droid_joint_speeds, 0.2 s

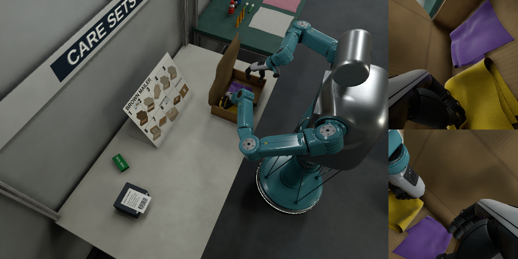R joints 89 38 -78 130 49 -98 85, 463 -114 162, 0 0 -100, 100 0 0, 38, tips 15 20 125, 21 73 125, 4 74 125. L joints 72 23 -77 97 37 -67 15, 557 42 39, 24 26 -94, -62 79 6, 0, tips 13 -43 124, 21 -46 124, 3 -47 125. Torso joints 257. Base. Camera 341 915 1228, 22 -48 -85, -90 -43 0

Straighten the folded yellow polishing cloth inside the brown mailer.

[0.00, 0.00, 0.00, 0.00, 0.00, 0.00, 0.00, 0.60, 0.000, 0.000, 0.000, 0.000, 0.000, 0.000, 0.000, 0.000, 0.000, -0.04, -0.04, -0.02, -0.04, -0.32, -0.09, 0.24, 1.00, 0.000, 0.000, 0.000, 0.000, 0.000, 0.000, 0.000, 0.000, 0.000, 0.000, 0.000, 0.000, 0.00]
